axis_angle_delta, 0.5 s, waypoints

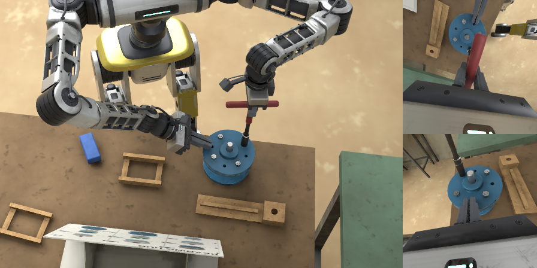R 358 83 896, 25 80 -55, 96 -30 0, 3. L 378 192 1062, 1 0 -100, -97 23 -1, 17. Base. Camera 1249 -288 2466, -50 20 -84, 28 96 6

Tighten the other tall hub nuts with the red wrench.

right position: -0.1 -0.1 -0.6; rotation: -0.87 0.49 -0.03 0.9; gripper: 0.7
left position: 0.1 0.0 0.1; rotation: 0.00 0.11 -0.99 4.9; gripper: 0.0
base: 0.0 0.0 0.0
